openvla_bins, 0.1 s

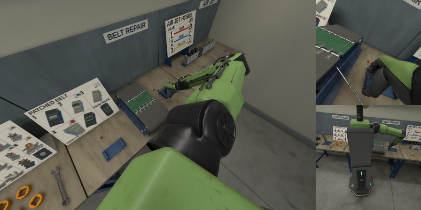R 83 -84 862, -14 62 77, -60 -67 43, 34, tips 15 23 125, 24 71 125, 6 71 125, -10 40 66. Base. Head -56 56. Camera 766, 0 -56 -83

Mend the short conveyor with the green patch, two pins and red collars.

133 130 128 121 129 135 89 128 128 128 128 128 128 128 128 128 128 128 128 128 128 128 128 128
